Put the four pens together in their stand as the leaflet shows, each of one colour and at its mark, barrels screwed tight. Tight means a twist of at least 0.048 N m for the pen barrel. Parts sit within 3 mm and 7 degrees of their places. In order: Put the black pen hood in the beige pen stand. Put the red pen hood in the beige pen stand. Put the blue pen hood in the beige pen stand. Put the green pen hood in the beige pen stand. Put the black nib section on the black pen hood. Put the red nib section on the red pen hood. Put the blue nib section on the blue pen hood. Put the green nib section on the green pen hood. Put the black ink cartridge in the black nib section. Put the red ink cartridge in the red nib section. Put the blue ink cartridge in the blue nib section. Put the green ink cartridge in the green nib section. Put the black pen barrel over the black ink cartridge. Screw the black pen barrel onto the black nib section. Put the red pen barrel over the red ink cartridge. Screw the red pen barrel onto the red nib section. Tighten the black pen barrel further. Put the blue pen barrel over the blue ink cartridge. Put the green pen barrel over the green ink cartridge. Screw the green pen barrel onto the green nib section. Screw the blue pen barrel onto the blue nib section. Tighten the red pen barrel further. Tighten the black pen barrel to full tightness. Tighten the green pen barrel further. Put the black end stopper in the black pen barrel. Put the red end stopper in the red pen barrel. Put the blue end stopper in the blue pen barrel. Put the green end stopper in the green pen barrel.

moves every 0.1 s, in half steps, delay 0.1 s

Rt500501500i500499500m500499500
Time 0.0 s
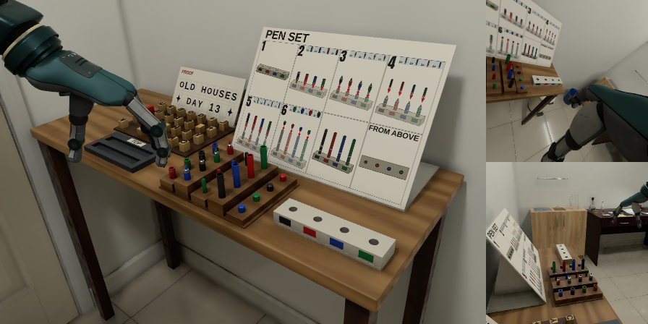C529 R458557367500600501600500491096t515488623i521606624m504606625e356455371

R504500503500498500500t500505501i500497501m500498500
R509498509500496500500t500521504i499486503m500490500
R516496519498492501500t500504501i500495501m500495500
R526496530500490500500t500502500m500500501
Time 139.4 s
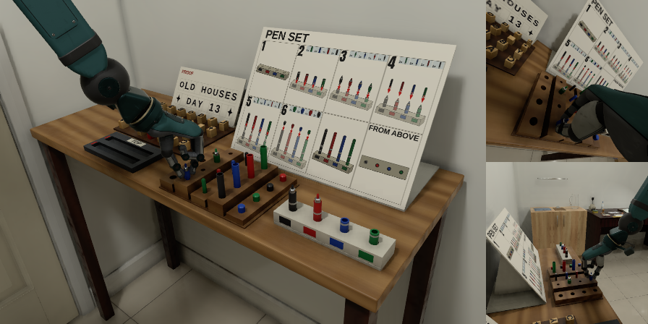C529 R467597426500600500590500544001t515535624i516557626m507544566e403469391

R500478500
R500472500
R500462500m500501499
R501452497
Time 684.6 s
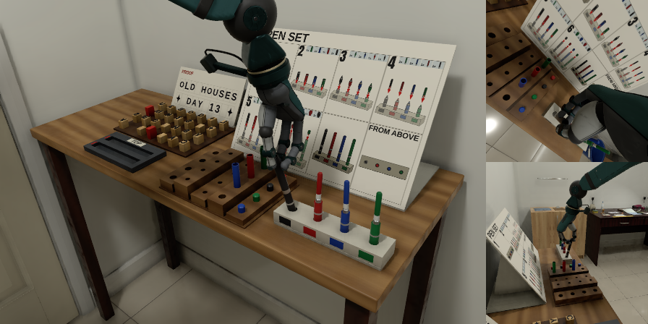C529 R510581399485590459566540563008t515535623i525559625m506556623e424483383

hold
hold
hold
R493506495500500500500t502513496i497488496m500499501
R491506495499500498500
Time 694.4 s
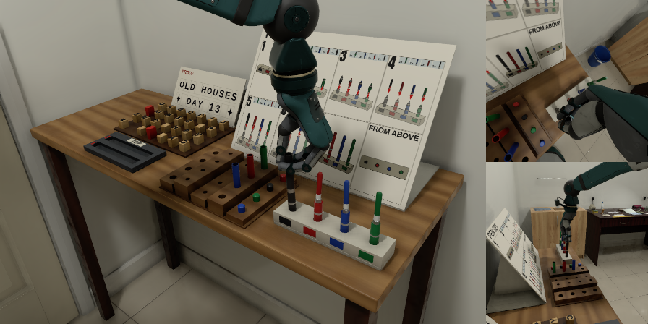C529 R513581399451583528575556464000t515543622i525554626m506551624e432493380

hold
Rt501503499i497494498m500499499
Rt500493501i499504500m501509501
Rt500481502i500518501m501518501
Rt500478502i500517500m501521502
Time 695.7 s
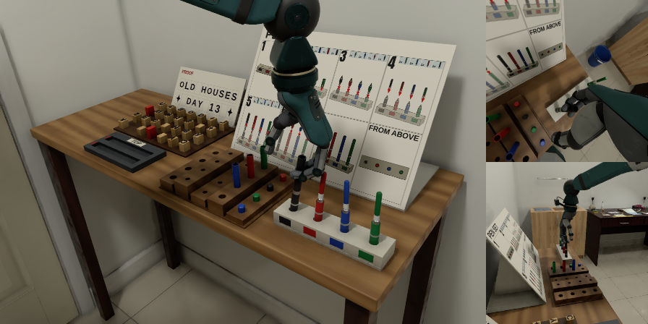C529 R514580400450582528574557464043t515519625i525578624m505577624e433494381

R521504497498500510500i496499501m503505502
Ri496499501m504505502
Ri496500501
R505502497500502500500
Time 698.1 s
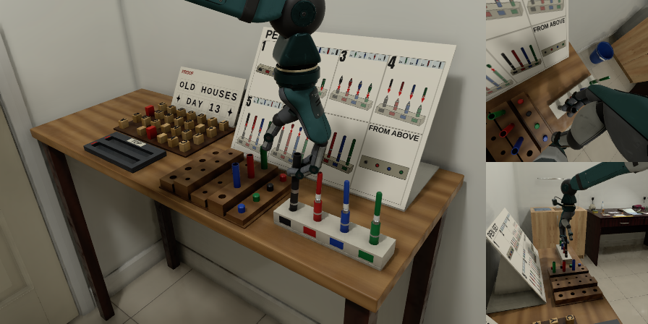C529 R512579401447580527572560464043t515519625i525578625m506576625e433496382

Ri492491499
hold
Ri492491499m507504501
R498504501
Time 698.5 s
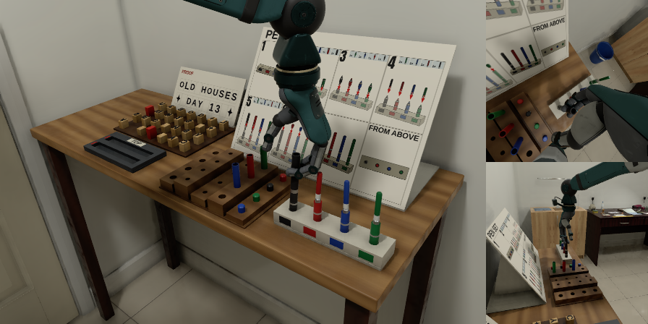C529 R512580401447580527572560464041t515519625i525576626m506575626e434496382

R495500503i492491498
R493498504i492491498
R494498501m508504500
Ri492490498
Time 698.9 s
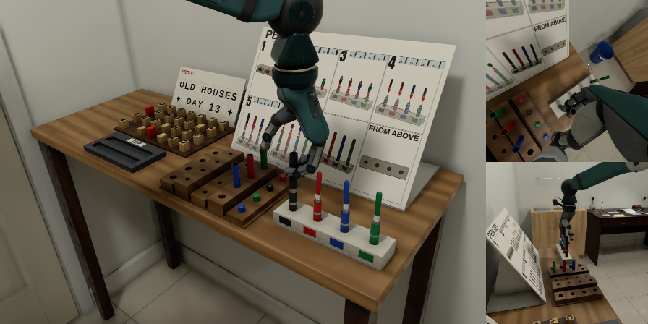C529 R511579402447580527572560464041t515519625i525576626m506575626e433495382

hold
Ri492489497m508503500
Ri492488497
hold
Ri492488497
Ri492487497m508503500
R500500500500496500500
R499500498500484500500
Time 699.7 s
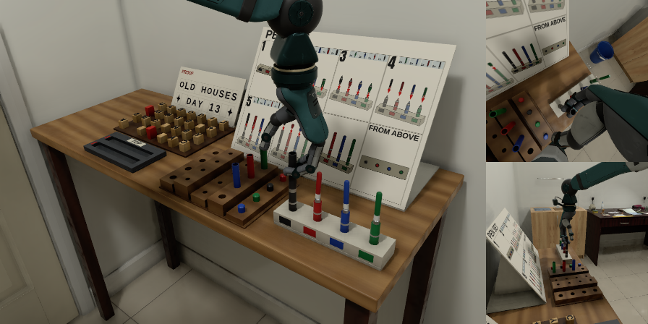C529 R511579402446580527572560464041t515519625i525576626m506575626e433495382

R498500496500470500500
R498500496501464502500i492486497m508503500
R498500496501464502500
R498500496500464500500m508503499
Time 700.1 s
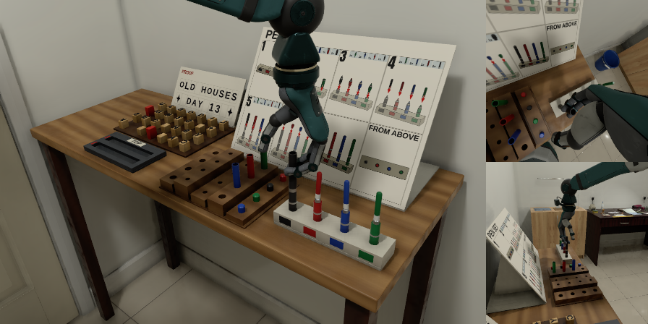C529 R511579401442580515577560480041t515519625i525575626m506574626e434496382

R497498495500462500500i491486496
R500498496500462500500
R500500496501462502500
R500500496501464502500m509505501
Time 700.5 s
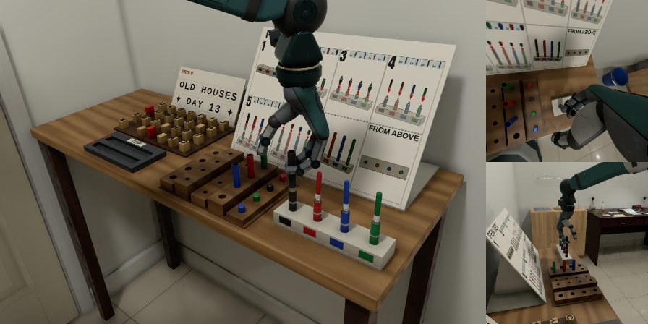C529 R511579399440580501580560499039t515519625i524574625m506573624e434497382

R499500494500464500500
R502500495500464500500
R502498495500462500500i491488497m509506501
R502498495500462500500
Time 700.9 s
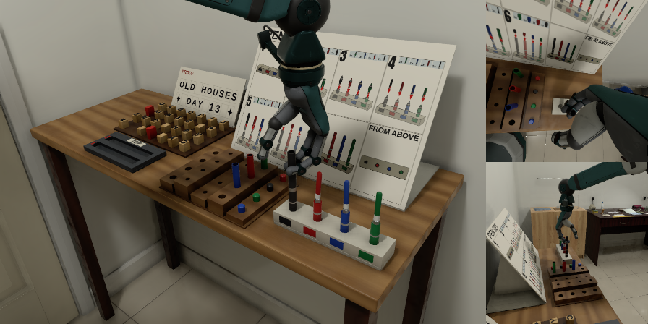C529 R511579398442580485578560520039t515519625i524574625m506573624e435498383

R502500495500464500500
R502500495500464500500m510507501
R502500495500464500500
R503500496500464500500
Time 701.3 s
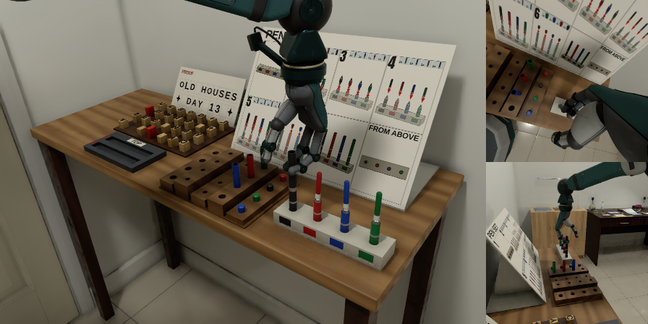C529 R512579396448580470569560540039t515519625i524574625m506573625e435499383

R503500496500464500500
R503500496500462500500
R503500496500464500500m510508502
R500500496501470497500i490488498
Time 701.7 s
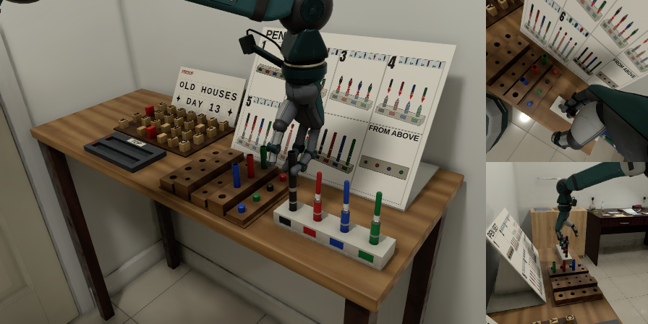C529 R513579395459580456554560559039t515519625i524574625m506573625e436500384

R494502496501478493500
R488502497502488486500
R483504497502496481500i490487497
R480504496504500480500
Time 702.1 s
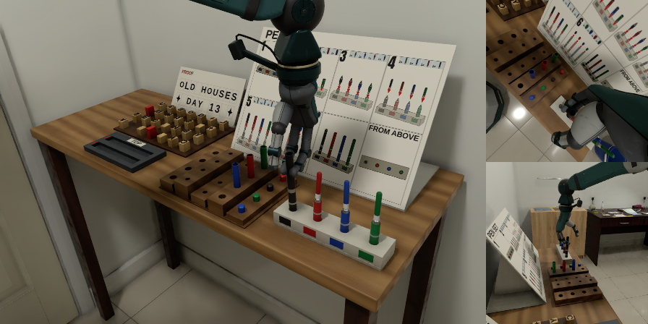C529 R512580394469582451549557566040t515519625i524575626m506574626e433495383

R478504495502500481500m511507501
R485504496503500488500i490487496
R495502498
Rm511507500
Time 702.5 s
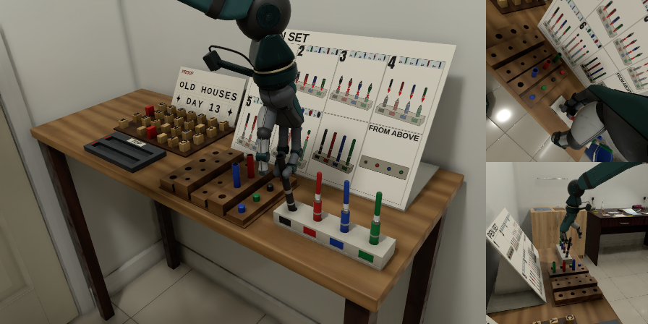C529 R509581393480586453555550567040t515519625i524575626m506575626e426486382

Ri491486496
hold
hold
hold
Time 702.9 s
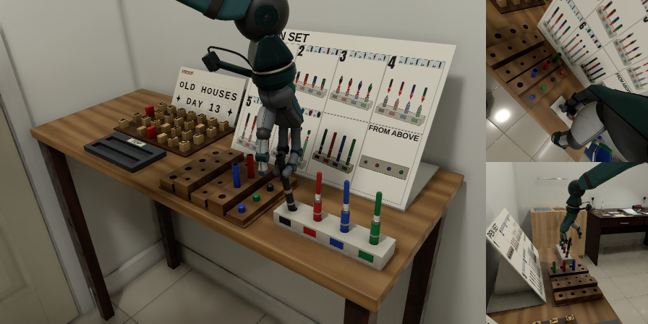C529 R509581394480586453555549567040t515519625i524575625m506574625e426486382

R496504497501500497500
R492508497501500493500
hold
hold
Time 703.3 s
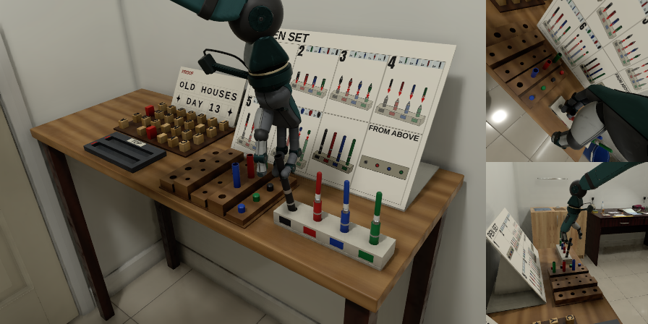C529 R508581394483587454557547567040t515519625i524574625m506574625e425484382

R498506496
hold
hold
R496506495501500497500
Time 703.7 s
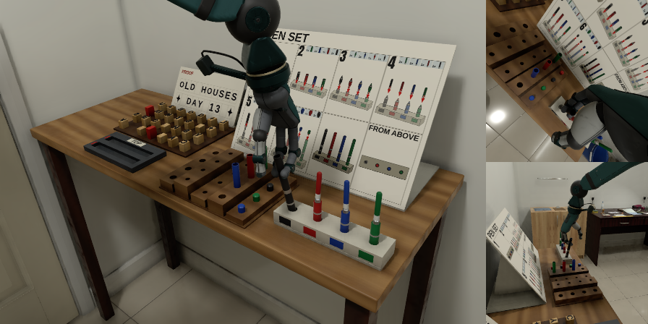C529 R508581394483587454557547568040t515519625i524574625m506574625e424484382

R491508495501500493500
hold
hold
hold
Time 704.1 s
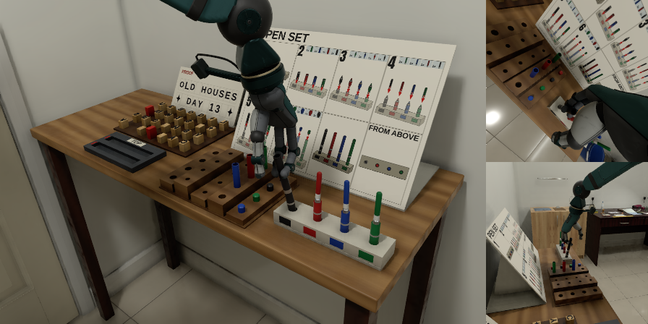C529 R508581394487588455559544568040t515519625i524574625m506575625e423482382

hold
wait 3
Ri491486497m512505502
hold
hold
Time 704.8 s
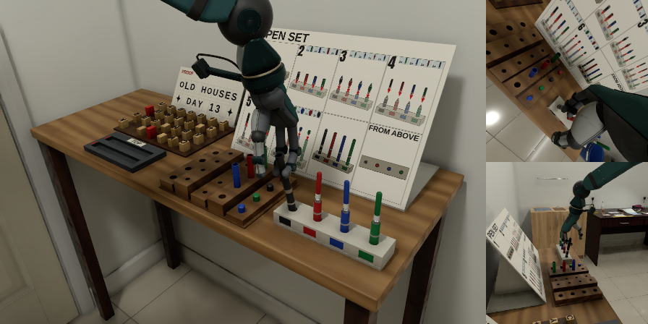C529 R508581394487588455560544568041t515519625i524575625m506576625e423482382

Rm512504501
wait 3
Rm511503501
Rm511503500
hold
Rm511503500
hold
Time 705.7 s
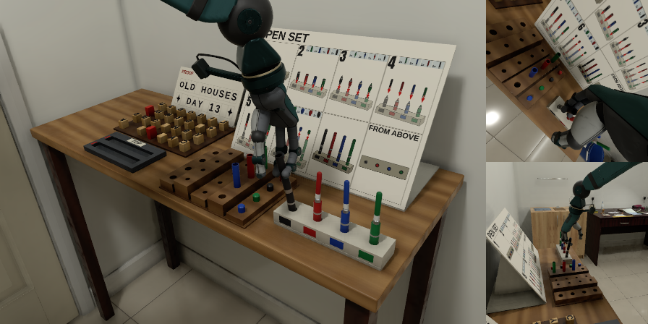C529 R508581394487588455560544568040t515519625i524574625m506575626e423482382

Rm511502500
hold
hold
hold
Rm511501500
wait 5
Rm511500500
hold
hold
Ri491487497
hold
hold
hold
R490508498502514504500m511500500
R490510498506528504500
R488510499507536505500
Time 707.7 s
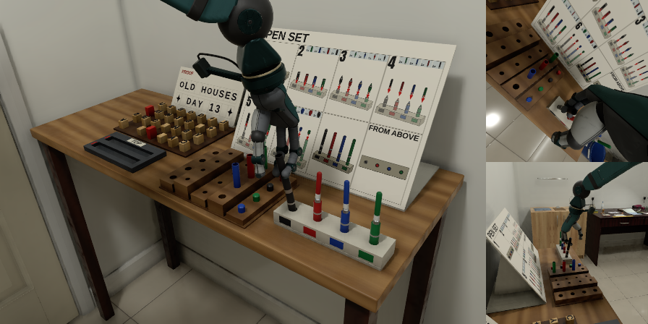C529 R508581394484589457564543564040t515519625i524573625m506575625e423482382

R487508500507536505500m511499500
R487508500509536505500i491489498
R487508500507534505500
R489508501504522505500i491490497
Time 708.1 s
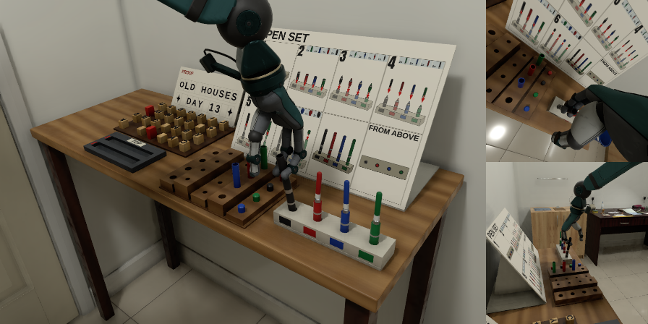C529 R507582395473591469578539548040t515519625i524572626m506576625e422481381

hold
Ri491491497m511496500
R489508501i491493498
Rm510495500
Ri491494498
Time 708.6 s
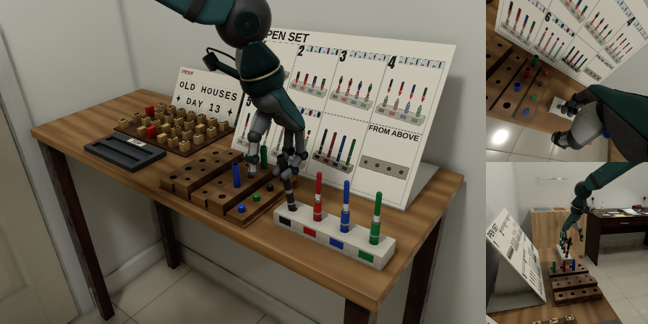C529 R507582395471592472581538544040t515519625i523572625m506577625e422481381

Rm510494500
Ri491495498m510493500
hold
Rm510492500
Ri491496498m509492499
Rm509491499
Ri491497499
Rm509490499
hold
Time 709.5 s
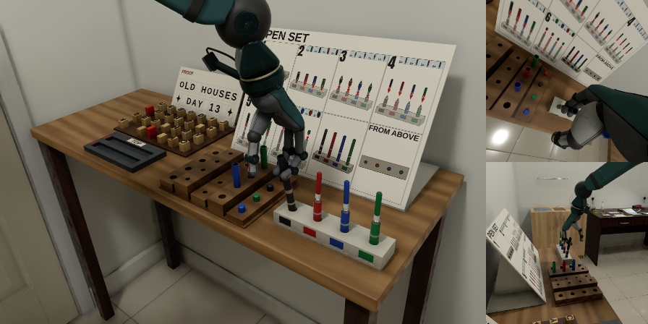C529 R506582395471592472581538544040t515519625i523572625m506577626e422481381

Ri491498499m509489498
Rm508489498
hold
Ri491499500m508488498
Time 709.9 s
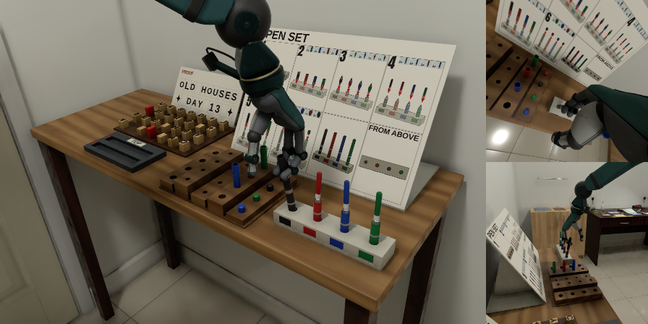C529 R506582395471592472581538544040t515519625i523572625m506577626e422481381

Rm508488497
Ri491500500
Rm507487497
hold
Ri491501499m507487497
